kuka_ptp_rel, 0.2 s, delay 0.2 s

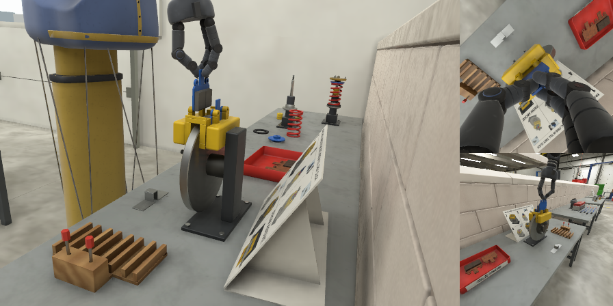R joints 103 48 -109 107 -67 7 87, 772 -245 394, 9 19 -98, 46 87 20, 0, tips 0 -8 175, 15 2 175, -15 8 177. Torso joints 886. Base. Camera 1347 -892 463, -56 77 -31, 80 60 6

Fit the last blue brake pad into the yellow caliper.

PTP_REL {A1 -1.33, A2 -0.09, A3 -0.40, A4 -0.31, A5 1.06, A6 -1.08, A7 -0.42}
